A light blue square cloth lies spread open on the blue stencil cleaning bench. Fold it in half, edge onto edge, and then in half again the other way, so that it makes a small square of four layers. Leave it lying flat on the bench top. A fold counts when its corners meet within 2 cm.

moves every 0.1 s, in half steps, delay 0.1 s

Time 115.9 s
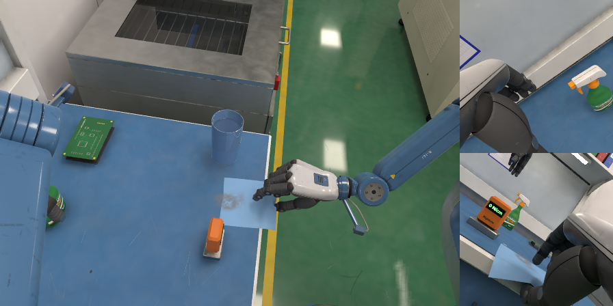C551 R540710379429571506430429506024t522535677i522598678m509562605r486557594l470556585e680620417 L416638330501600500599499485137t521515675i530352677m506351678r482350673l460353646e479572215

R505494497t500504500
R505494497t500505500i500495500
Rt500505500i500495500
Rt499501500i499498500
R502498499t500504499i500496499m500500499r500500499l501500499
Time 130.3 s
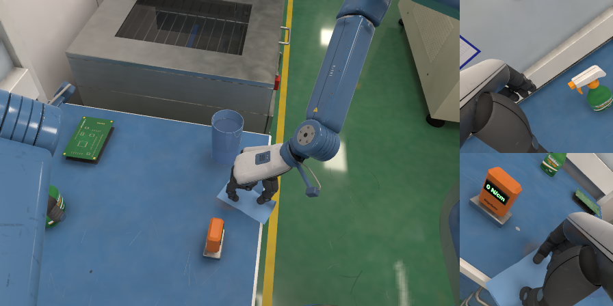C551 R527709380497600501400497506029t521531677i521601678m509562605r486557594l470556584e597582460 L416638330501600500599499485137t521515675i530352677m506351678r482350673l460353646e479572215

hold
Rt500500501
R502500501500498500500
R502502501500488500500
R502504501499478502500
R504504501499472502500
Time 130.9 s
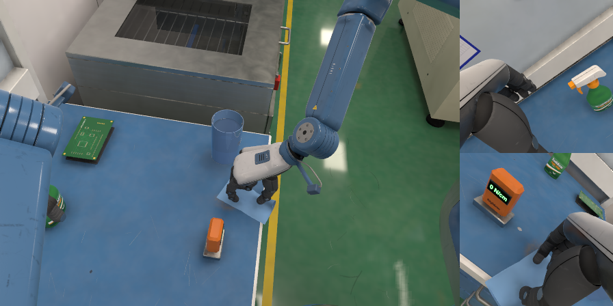C551 R527709380498600500400498498029t522532677i521601678m509562605r486557594l470556584e599580460 L416638330501600500599499485137t521515675i530352677m506351678r482350673l460353646e479572215

R504504501499470502500t499500499
R504504501499468502500
R503502503501470502500
R504502501499470502500t498498500
R502502499499472502500
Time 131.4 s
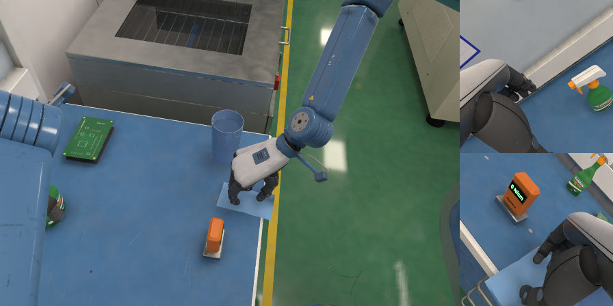C551 R528709380498600500404498472027t522533676i521601678m509562605r486557594l470556584e602576461 L416638330501600500599499485137t521515675i530352677m506351678r482350673l460353646e479572215

R502502501499482502500
Rt498497501
hold
Rt498497501
hold
R506502500t498497501
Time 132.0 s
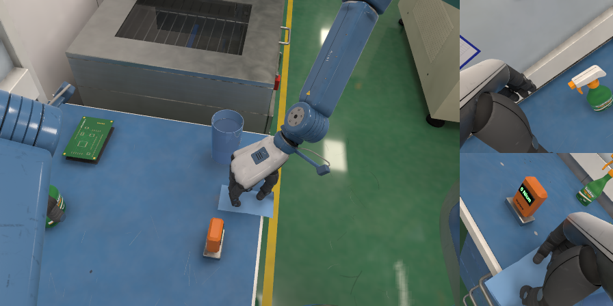C551 R528709380498600499407498464028t522533676i521601678m509562605r486557594l470556584e602575462 L416638330501600500599499485137t521515675i530352677m506351678r482350673l460353646e479572215

R511498499t498496501
R513482497498500508500
R515464498496502514500t500495500i500501500
R523468498496510514500t501496499i500505500
R528484495497518510500
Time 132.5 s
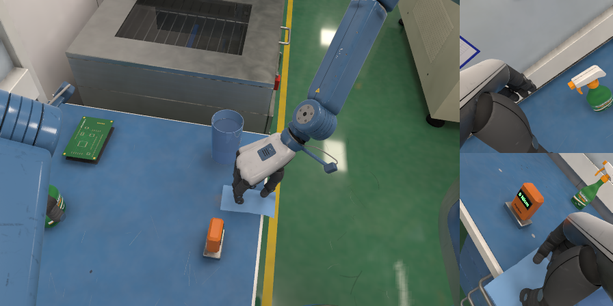C551 R531704380491600498406491467034t520528677i522603678m509562605r486557594l470556584e610573463 L416638330501600500599499485137t521515675i530352677m506351678r482350673l460353646e479572215

R531496492498522508500t502499500e506508500
R529496493497524510500t501500500e502510499
R528500497499524512500t501497500i500504500
R529504500499524512500
R531508500498522514500t500497500
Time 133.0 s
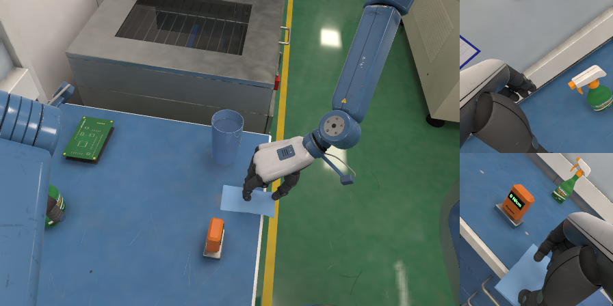C551 R538704379482598498402482487040t522524677i522609678m509562605r486557594l470556584e612576462 L416638330501600500599499485137t521515675i530352677m506351678r482350673l460353646e479572215

R529508500500522515500
R525510501500524515500t500499500i500501500
R520514501502524517500
R520516501502524517500
R520516501503522518500
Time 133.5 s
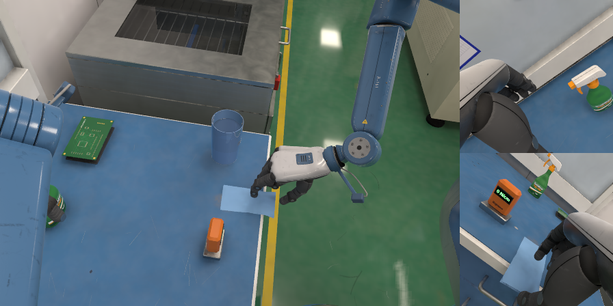C551 R543707381468595502406468508042t522523677i521610678m509562605r486557594l470556584e610586460 L416638330501600500599499485137t521515675i530352677m506351678r482350673l460353646e479572215

R516520500504514522500
R515522498505506526500e477558479
R509514496505500520500e481540485
hold
R501500498502500501500
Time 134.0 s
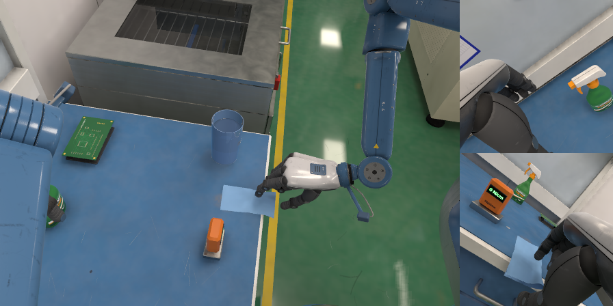C551 R545710381453588507413452512042t522523677i521611678m509562605r486557594l470556584e607597456 L416638330501600500599499485137t521515675i530352677m506351678r482350673l460353646e479572215

hold
R502500499501500502500
R501506502503496513500
R501514504503492526500i500499500
R495516505505494535500
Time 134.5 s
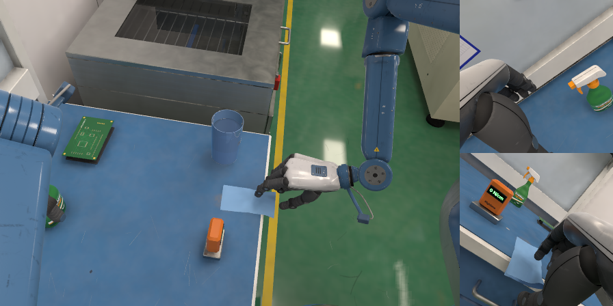C551 R544712382445583507417445510042t522523677i521611678m509562605r486557594l470556584e607600455 L416638330501600500599499485137t521515675i530352677m506351678r482350673l460353646e479572215

R489512501505498536500t500502500i500498500
R481504501503500528500t500504500i500498500r500501499
R477498500502500515500t500505500i500496500m500500496r500501496l500500497
R483496502t500503500i500498500m499500500r500501500l501500500
R494494498t500502500i500498500m500500501
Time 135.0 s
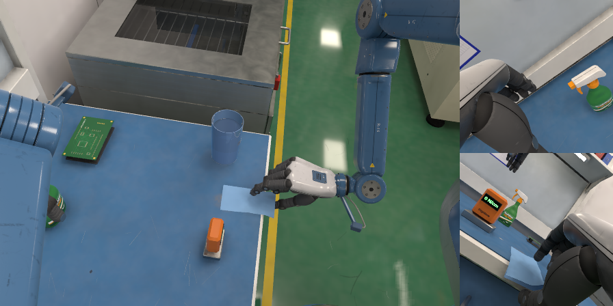C551 R539712383430571507430429507036t522527677i522607678m509562603r486557592l470556583e604608450 L416638330501600500599499485137t521515675i530352677m506351678r482350673l460353646e479572215

Rt500504500i500496500m500500499r500500499l501500499
R505494497t500503500i500497500m500500501r500500501l500500501
R507492498t500505500i500495500
R507492498t500504500i500495500
R507494498t500504500
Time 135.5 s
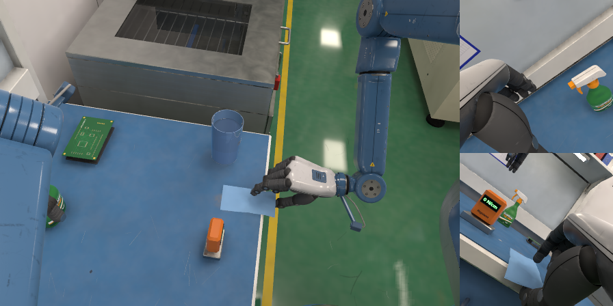C551 R539711382430571508429429507029t522532677i522602678m509561605r486557594l470556585e605608451 L416638330501600500599499485137t521515675i530352677m506351678r482350673l460353646e479572215

R506494500t500504500i500495500
R506494500t500504500i500495500
R505494497499500502500t500504500i500495500
R505496495t500504500i499495500
R505496497t500504500i499495500
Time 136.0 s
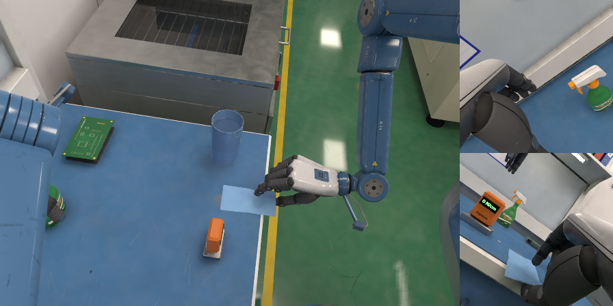C551 R541710382429570507430429508020t522538677i522595678m509561605r486557594l470556585e606607451 L416638330501600500599499485137t521515675i530352677m506351678r482350673l460353646e479572215

R507494498t500504500i500494500
R507494498t499504500i500494500e494496500
R507494498t499504500i500494500
R505494497t499504500i500494500
R507494498t500505500i500493500
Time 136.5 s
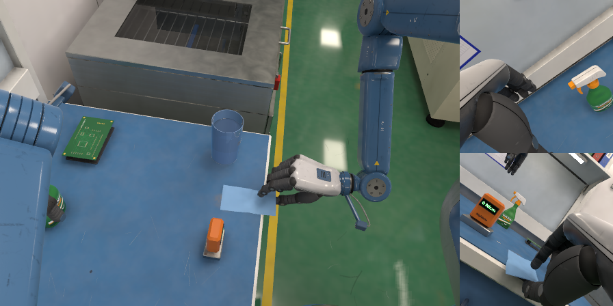C551 R542709382429570507430429507010t521544677i522587679m509561605r486557594l470556585e605607451 L416638330501600500599499485137t521515675i530352677m506351678r482350673l460353646e479572215

R507494498t501505500i501493500
R505494497t501505500i501493500
R505496497t500505500i501493500
R505496497t500505500i501493500
Rt500505500i501493499
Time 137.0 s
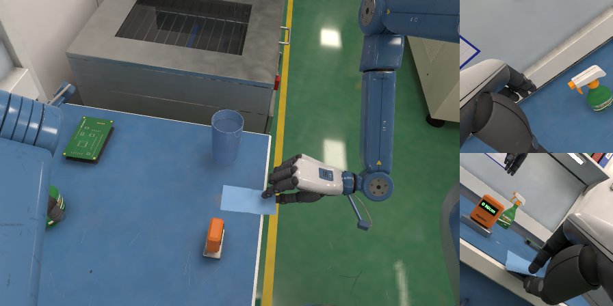C551 R543709382429570507430429507000t522551677i523577679m508561605r486557594l470556585e606606452 L416638330501600500599499485137t521515675i530352677m506351678r482350673l460353646e479572215

Rt500505500i501493499
R501494498501500498500t500505500
R494478500500500485500t500506500
R487462501497500472500t500503499
R481456501495500464500t500507498i501493498m500500498r500500497l500500498
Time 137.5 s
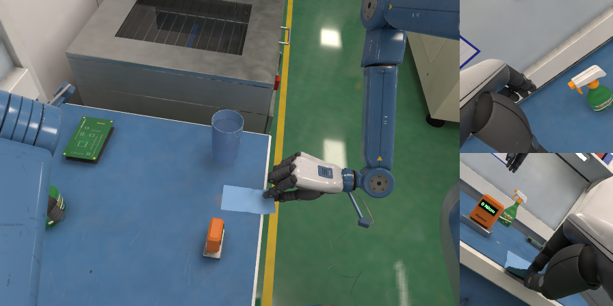C551 R542706382437577507423436508000t522554678i524574679m508561605r486557594l470556585e608600455 L416638330501600500599499485137t521515675i530352677m506351678r482350673l460353646e479572215

R477460502496500462500i501492498m500500496r500500496l501500496
R473466501496500462500m500500495r500500496
R471472500494500461500m501500495r500500496l501501496
R468474502494500461500m501500496r500501496
R468476504496500462500l500501498
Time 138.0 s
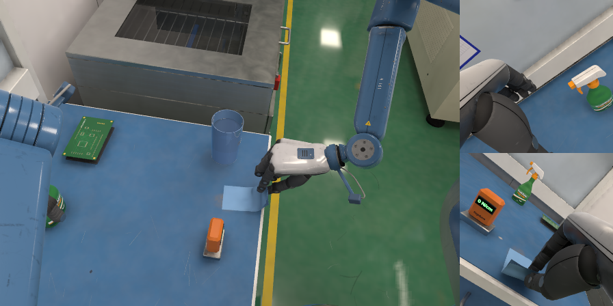C551 R536699383468595504406467511000t521554677i523574679m509562599r486557588l470556579e612581461 L416638330501600500599499485137t521515675i530352677m506351678r482350673l460353646e479572215

R468480502496498462500m500501498
R466484501496500462500l500500499e477466508
R468488502496500462500
R466490501495500464500
R466494501496500462500r500501499
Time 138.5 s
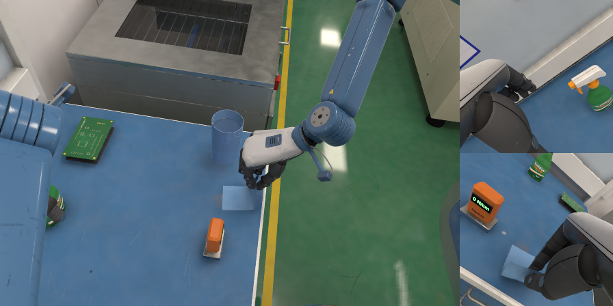C551 R529696384501600500401501511000t521554677i523574679m509563597r486558587l470557578e607574462 L416638330501600500599499485137t521515675i530352677m506351678r482350673l460353646e479572215

R466498501496500462500
R466500501497500460500
R466506503497500460500
R464510503497500460500
R464514503497502460500e404504478
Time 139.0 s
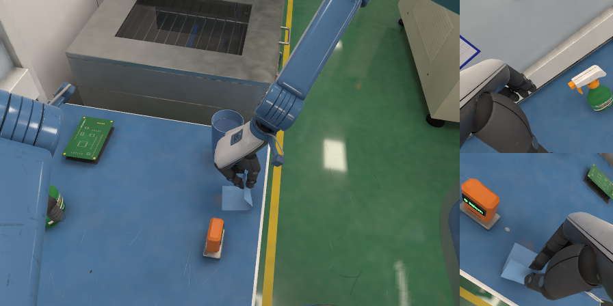C551 R522698385536593496407536510000t521554677i523574679m509563597r486559586l470557578e590574460 L416638330501600500599499485137t521515675i530352677m506351678r482350673l460353646e479572215

R464520503497502460500e398504472
R462526502498500462500e397512466
R466534501497500466500
R473536499498500470500
R485526500499500481500
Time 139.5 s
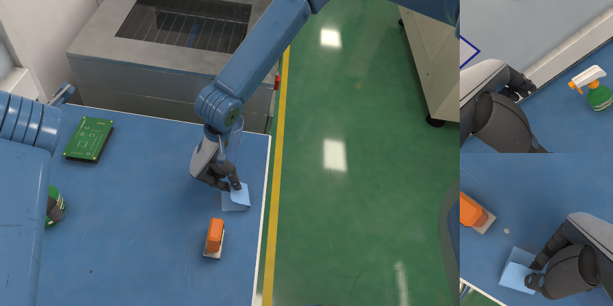C551 R514705385565576493424565508000t521554677i523574679m509563597r486559586l470557578e567577452 L416639330501600500599499485137t521515675i530352677m506351678r482350673l460353646e479572215

hold
hold
R505496497
hold
R501498498
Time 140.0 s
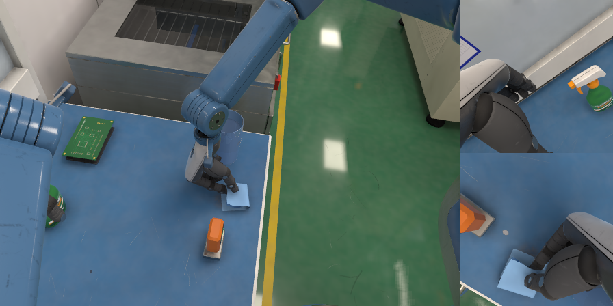C551 R513706385567574493426567508000t521554677i523574679m509563597r486559586l470557578e565578451 L416638330501600500599499485137t521515675i530352677m506351678r482350673l460353646e479572215

hold
hold
hold
hold
hold
hold
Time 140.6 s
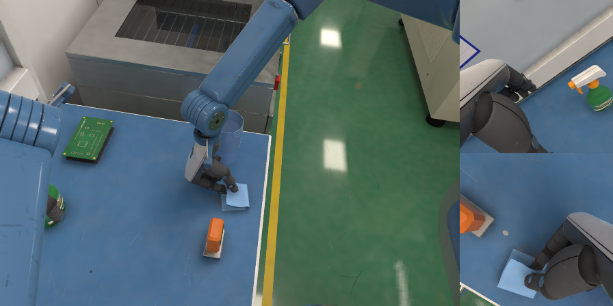C551 R513706385567574493426567508000t521554677i523574679m509563597r486559586l470557578e565578451 L416638330501600500599499485137t521515675i530352677m506351678r482350673l460353646e479572215

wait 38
R502492499t500505498i501494498
R501486498t500496499i499505500m500499503r499499502l501500502
R496484499t500484500i498520502m500499507r499500503l500500502
R492486500501500502500t500478500i499519499m499500508r500500503l500499502
R489488501502500509500i498521499m500499504r500500503l500500502
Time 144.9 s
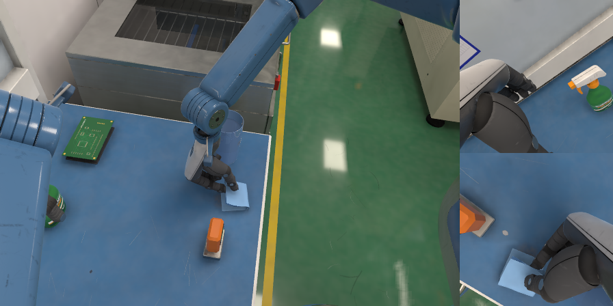C551 R513704386566574493426567508006t521546677i522585680m509562602r486558588l469557580e565577451 L416638330501600500599499485137t521515675i530352677m506351678r482350673l460353646e479572215

R489486501502500515500i499513499m500500502r500500503l500500502
R489486501502500521500i499508500r500500503l501500502
R489484501503500528500r500500503l501500502
R494478500504500532500r500499502l501500502
R499472498505500536500l500499502
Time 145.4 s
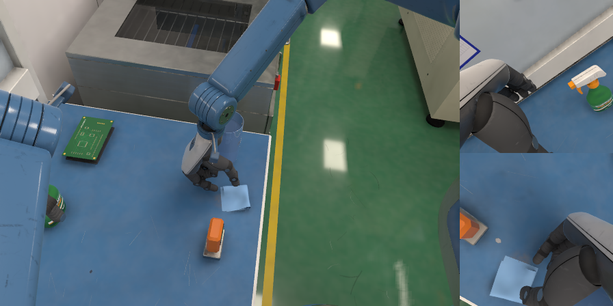C551 R508701387552585495415552509028t521532677i521601678m509562605r486558593l470556583e574575455 L416638330501600500599499485137t521515675i530352677m506351678r482350673l460353646e479572215

R518474488506504539500r500499501
R538480475505506541500
R548484470505508543500e562508515
R546486477505504543500l501500500
R542490484505502541500
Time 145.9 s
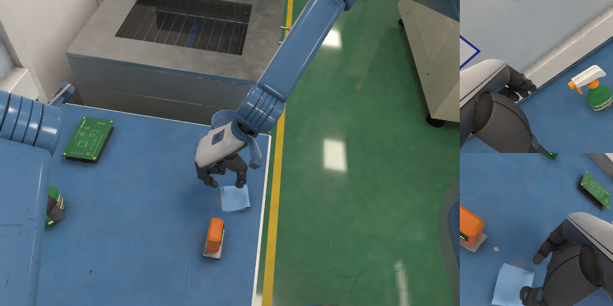C551 R513696383518598498403518515028t521532677i521601678m509562605r486557594l469555585e591576460 L416638330501600500599499485137t521515675i530352677m506351678r482350673l460353646e479572215

R538494490504500538500
R525498492501500525500
R511500497
hold
hold
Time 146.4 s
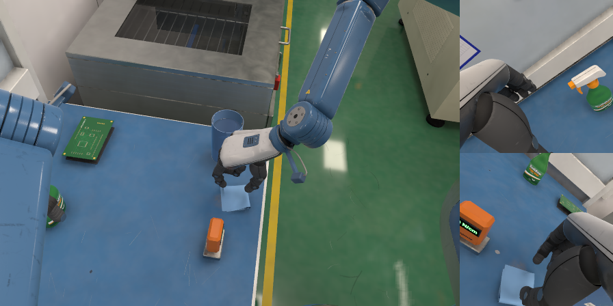C551 R517695382496600500401496515028t521532677i521601678m509562605r486557594l470555584e599578461 L416638330501600500599499485137t521515675i530352677m506351678r482350673l460353646e479572215

R508508502502490509500
R515520506503480519500
R519526505502476523500
R515526498500478523500
R508524494499482518500
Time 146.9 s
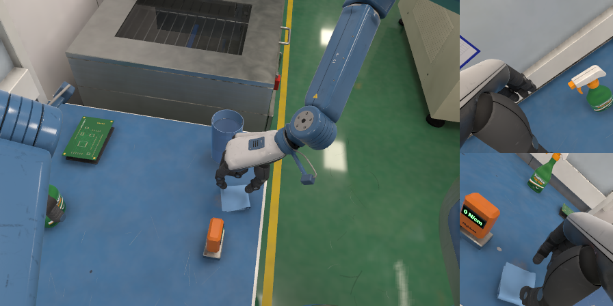C551 R519699383484599501401484502028t521532677i521601678m509562605r486557594l470555584e604579461 L416638330501600500599499485137t521515675i530352677m506351678r482350673l460353646e479572215

R502520494499488510500
R495516496499494504500
R491512495
R491510495
R490510497
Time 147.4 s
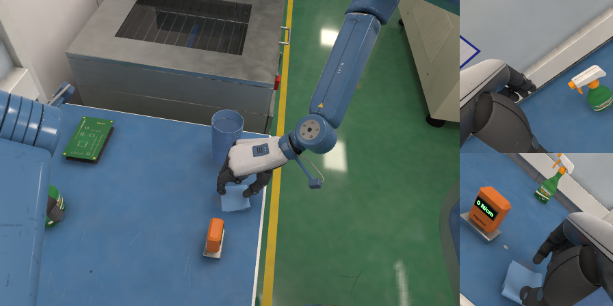C551 R517704382477597499403477495028t521532677i521601678m509562605r486557594l470555584e603582460 L416639330501600500599499485137t521515675i530352677m506351678r482350673l460353646e479572215

R490510497
R492508498
R497504497
hold
hold
